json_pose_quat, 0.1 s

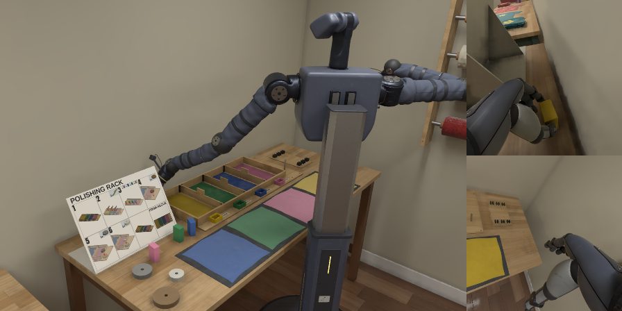R 420 -321 498, 0 0 -100, 100 0 0, 96, tips 15 -12 123, 21 106 124, 4 106 125, -13 107 122, -28 104 102. L 225 803 55, 26 39 -88, 84 -55 0, 23, tips 15 -20 124, 15 -73 126, 6 -43 74, -10 -40 67, -22 -39 59. Base. Camera -1539 505 1009, 92 -7 -38, -6 -100 4
{"right": {"position": [0.420, -0.321, 0.498], "rotation": [0.000, 0.707, 0.707, 0.000], "gripper": 0.096, "thumb": [0.015, -0.012, 0.123], "index": [0.021, 0.106, 0.124], "middle": [0.004, 0.106, 0.125], "ring": [-0.013, 0.107, 0.122], "little": [-0.028, 0.104, 0.102]}, "left": {"position": [0.225, 0.803, 0.055], "rotation": [0.115, -0.853, -0.462, -0.212], "gripper": 0.023, "thumb": [0.015, -0.020, 0.124], "index": [0.015, -0.073, 0.126], "middle": [0.006, -0.043, 0.074], "ring": [-0.010, -0.040, 0.067], "little": [-0.022, -0.039, 0.059]}, "base": [0.000, 0.000, 0.000]}

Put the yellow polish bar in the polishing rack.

{"right": {"position": [0.420, -0.320, 0.498]}, "left": {"gripper": 0.020, "thumb": [0.015, -0.022, 0.124], "index": [0.016, -0.067, 0.124], "middle": [0.006, -0.044, 0.073], "ring": [-0.010, -0.040, 0.066], "little": [-0.021, -0.039, 0.059]}}
